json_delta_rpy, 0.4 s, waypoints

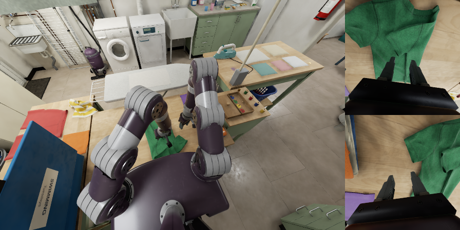R 375 -220 892, 1 10 -100, -38 92 9, 45. L 330 -39 904, 18 13 -97, 1 99 14, 40. Base. Camera 10 -22 1643, 53 -16 -83, -29 -96 0

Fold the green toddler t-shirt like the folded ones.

{"right": {"position": {"x": -51.9, "y": 7.8, "z": -20.1}, "rotation": {"roll": -3.8, "pitch": 0.4, "yaw": 5.4}, "grip": 0.52}, "left": {"position": {"x": 14.6, "y": 14.9, "z": 22.6}, "rotation": {"roll": 0.1, "pitch": -2.7, "yaw": -0.3}, "grip": 0.44}}
